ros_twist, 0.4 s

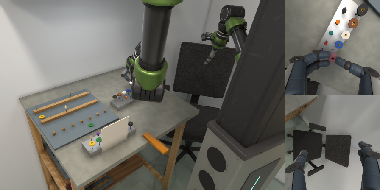R 430 -311 260, 73 -20 -65, 61 -23 76, 126, tips 0 -75 146, 12 74 147, -12 74 147. L 497 58 74, 0 0 -100, 71 71 0, 10, tips 0 14 127, 12 -13 131, -12 -13 131. Base. Camera -324 471 629, 72 -42 -55, -45 -89 9

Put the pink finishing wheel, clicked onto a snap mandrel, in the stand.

right_twist: {linear: {x: 0.000, y: 0.000, z: 0.000}, angular: {x: 0.00, y: 0.00, z: 0.00}}
right_gripper: {position: 0.126}
right_thumb: {thumb_x: 0.000, thumb_y: 0.000, thumb_z: 0.000}
right_index: {index_x: 0.000, index_y: 0.000, index_z: 0.000}
right_middle: {middle_x: 0.000, middle_y: 0.000, middle_z: 0.000}
left_twist: {linear: {x: 0.000, y: 0.000, z: -0.022}, angular: {x: 0.00, y: 0.00, z: 0.00}}
left_gripper: {position: 0.000}
left_thumb: {thumb_x: 0.000, thumb_y: 0.000, thumb_z: 0.000}
left_index: {index_x: 0.000, index_y: 0.000, index_z: 0.000}
left_middle: {middle_x: 0.000, middle_y: 0.000, middle_z: 0.000}
cmd_vel: {linear: {x: 0.000, y: 0.000}, angular: {z: 0.000}}
